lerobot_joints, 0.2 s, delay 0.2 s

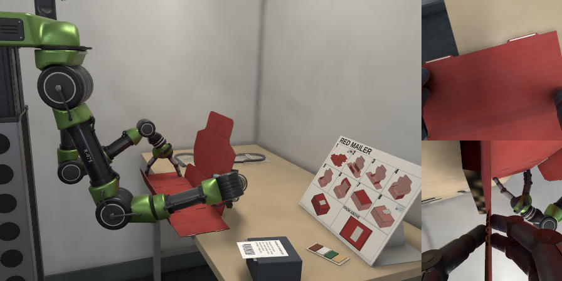R joints 16 12 95 68 -76 -157, 568 -126 106, -8 97 -21, -98 -4 17, 0, tips 0 -11 145, 12 5 146, -12 3 146. L joints 1 -8 131 3 -83 157, 447 246 17, 5 20 -98, 95 -32 -2, 126, tips 0 76 145, 12 -74 147, -12 -75 146. Torso joints 516. Base. Camera 104 -1275 553, 34 91 -24, 94 -35 2
{"right_j1.pos": 16.0, "right_j2.pos": 12.1, "right_j3.pos": 95.3, "right_j4.pos": 68.1, "right_j5.pos": -76.0, "right_j6.pos": -157.1, "right_grip.pos": 0, "right_thumb_x.pos": 0.0, "right_thumb_y.pos": -10.7, "right_thumb_z.pos": 144.5, "right_index_x.pos": 11.5, "right_index_y.pos": 5.2, "right_index_z.pos": 145.7, "right_middle_x.pos": -11.5, "right_middle_y.pos": 3.0, "right_middle_z.pos": 146.2, "left_j1.pos": 0.7, "left_j2.pos": -8.4, "left_j3.pos": 131.4, "left_j4.pos": 3.3, "left_j5.pos": -82.8, "left_j6.pos": 157.2, "left_grip.pos": 100, "left_thumb_x.pos": 0.0, "left_thumb_y.pos": 76.3, "left_thumb_z.pos": 144.7, "left_index_x.pos": 11.5, "left_index_y.pos": -73.6, "left_index_z.pos": 146.7, "left_middle_x.pos": -11.5, "left_middle_y.pos": -74.9, "left_middle_z.pos": 146.1, "t1.pos": 516.4, "forward.pos": 0.0, "left.pos": 0.0, "turn_left.pos": 0.0}

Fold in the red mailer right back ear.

{"right_j1.pos": 16.2, "right_j2.pos": 11.4, "right_j3.pos": 97.0, "right_j4.pos": 67.4, "right_j5.pos": -77.7, "right_j6.pos": -155.2, "right_grip.pos": 0, "right_thumb_x.pos": 0.0, "right_thumb_y.pos": -11.7, "right_thumb_z.pos": 144.5, "right_index_x.pos": 11.5, "right_index_y.pos": 7.2, "right_index_z.pos": 145.7, "right_middle_x.pos": -11.5, "right_middle_y.pos": 5.1, "right_middle_z.pos": 146.2, "left_j1.pos": 0.6, "left_j2.pos": -9.5, "left_j3.pos": 130.1, "left_j4.pos": 2.6, "left_j5.pos": -80.4, "left_j6.pos": 158.0, "left_grip.pos": 94, "left_thumb_x.pos": 0.0, "left_thumb_y.pos": 71.1, "left_thumb_z.pos": 147.8, "left_index_x.pos": 11.5, "left_index_y.pos": -73.3, "left_index_z.pos": 146.9, "left_middle_x.pos": -11.5, "left_middle_y.pos": -60.9, "left_middle_z.pos": 150.1, "t1.pos": 515.3, "forward.pos": -0.1, "left.pos": 0.0, "turn_left.pos": 0.0}
